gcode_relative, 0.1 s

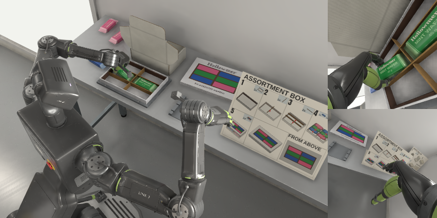R 408 -369 299, 0 0 -100, 100 0 0, 96, tips 15 -12 123, 21 106 124, 4 106 125, -13 107 122, -28 104 102. L 490 323 50, -8 43 -90, -97 -24 -2, 43, tips 15 -17 124, 24 -75 125, 6 -75 125, -10 -43 56, -22 -41 51. Base. Camera -198 -866 1329, 40 50 -76, 75 -66 -3

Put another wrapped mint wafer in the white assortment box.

T2 G91 G1 X0.1 Y0.0 Z1.0 A0.0 B0.0 C0.0 S28.6
T2 M100 (thumb) -1.0 16.0 5.0
T2 M100 (index) 1.0 -8.0 1.0
T2 M100 (middle) 0.0 -7.0 2.0
